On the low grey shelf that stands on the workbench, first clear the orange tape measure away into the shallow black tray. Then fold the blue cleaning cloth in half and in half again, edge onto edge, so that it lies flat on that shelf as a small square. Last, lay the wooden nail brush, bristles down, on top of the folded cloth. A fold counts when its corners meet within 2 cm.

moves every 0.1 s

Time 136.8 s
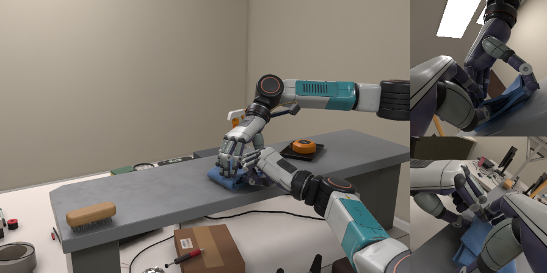C518 R524599483499597476427483433092t515494622i521601620m504601623r487602619l471600600e619560500 L522597476428547551538588473003t515468622i516437622m506464587r492469579l482468570e573595362

L498493504498500497500
L498496503498500498500e497491502
L498497501499500499500
L499498500
hold
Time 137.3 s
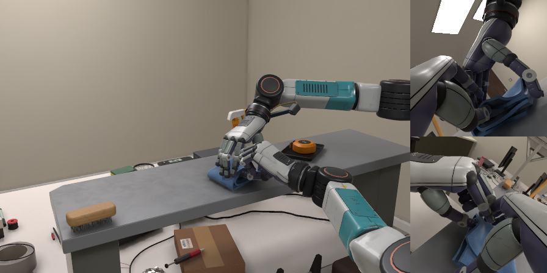C518 R524599483499597476427483433092t515494622i521601620m504601623r487602619l471600600e619560500 L521595478430550550541586471003t515468622i516438622m506464587r492469579l482468570e572592364

Li500499500
hold
Lt500499500i500501500
L500500500499500499500t500495500i501505499
L501501500
L501501499499500499500t500496500
L501501499t500496500i500502500
R501498499 L502500499499500499500t500496500
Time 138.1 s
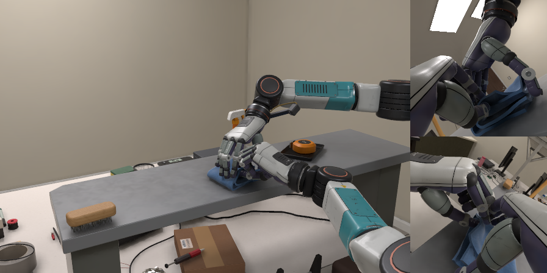C518 R524599482500597476428483433092t515494622i521600620m504601623r487602619l471600600e619560500 L521595477430552549542585470000t515463622i517443621m506464587r492469579l482468570e572591363

Lt500496500i500502500
Lt500496500i501504499
Lt500495500
R501499501 L501498500i501504499
L502497501501500500500t499494499
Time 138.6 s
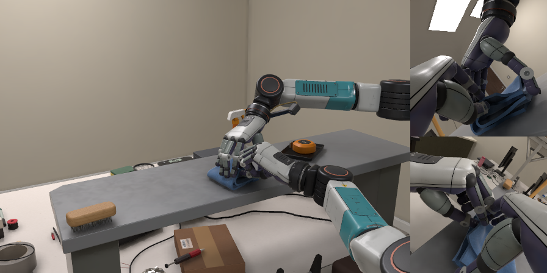C518 R524599483499597476427483433092t515494622i521600620m504601623r487602619l471600600e619560500 L522596477431553549543585469000t515461623i517444621m506463587r492469579l482468570e572591363

L503497501t500493499i500503499
R500500499 L504499501t500492499i500504499
L504500501
L504500502i500503499
L503501503i501504499
